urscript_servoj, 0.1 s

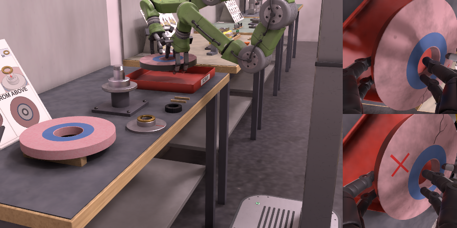R joints -2 58 9 21 151 139 -2, 608 -83 104, -37 38 -85, -58 62 53, 79, tips 19 -48 147, 18 48 147, -18 48 147, -18 -48 146. L joints -12 -7 21 111 157 120 -69, 496 36 99, 37 -38 -85, 59 -61 53, 80, tips 18 48 147, 18 -48 146, -18 -48 146, -18 48 147. Torso joints 754. Base. Camera -101 1569 439, 35 -88 -33, -93 -37 -2
servoj([-0.0317, 1.0139, 0.1573, 0.3618, 2.6319, 2.4321, -0.0304]) # right
rq_move(95) # right
set_thumb([0.019, -0.048, 0.147]) # right
set_index([0.018, 0.048, 0.147]) # right
set_middle([-0.018, 0.048, 0.147]) # right
set_ring([-0.018, -0.048, 0.146]) # right
servoj([-0.2007, -0.1225, 0.3618, 1.9439, 2.7369, 2.0959, -1.2003]) # left
rq_move(93) # left
set_thumb([0.018, 0.048, 0.147]) # left
set_index([0.018, -0.048, 0.146]) # left
set_middle([-0.018, -0.048, 0.146]) # left
set_ring([-0.018, 0.048, 0.147]) # left
set_torso([0.754])
set_base([0.000, 0.000, 0.0000])

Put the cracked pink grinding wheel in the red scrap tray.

servoj([-0.0379, 0.9881, 0.1911, 0.3719, 2.6234, 2.4586, -0.0315]) # right
rq_move(125) # right
set_thumb([0.018, -0.029, 0.146]) # right
set_ring([-0.018, -0.039, 0.146]) # right
servoj([-0.2104, -0.1119, 0.3754, 1.9389, 2.7172, 2.1196, -1.2125]) # left
rq_move(124) # left
set_index([0.018, -0.025, 0.144]) # left
set_middle([-0.018, -0.039, 0.146]) # left
set_ring([-0.018, 0.047, 0.147]) # left
set_torso([0.751])
set_base([0.000, 0.000, 0.0001])
